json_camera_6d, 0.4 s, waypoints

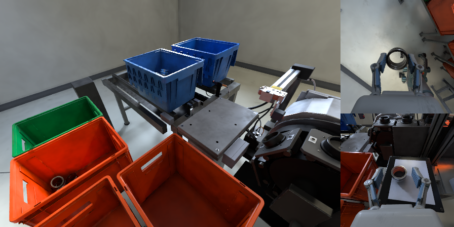R 235 354 83, 63 -19 76, 76 38 -53, 72. L -884 255 285, 6 62 78, 100 -5 -3, 53. Base. Camera 1212, -6 -77 -63
{"right": {"position": [0.235, 0.354, 0.083], "rotation": [0.188, -0.907, -0.377, 0.757, 0.378, -0.533], "gripper": 0.072}, "left": {"position": [-0.884, 0.255, 0.285], "rotation": [-0.018, -0.781, 0.624, 0.998, -0.050, -0.034], "gripper": 0.053}, "base": [0.000, 0.000, 0.000]}

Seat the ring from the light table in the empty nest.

{"right": {"position": [0.256, 0.365, 0.117], "rotation": [0.187, -0.907, -0.377, 0.756, 0.378, -0.535], "gripper": 0.072}, "left": {"position": [-0.884, 0.255, 0.285], "rotation": [-0.019, -0.781, 0.624, 0.998, -0.051, -0.034], "gripper": 0.044}, "base": [0.000, 0.000, 0.000]}
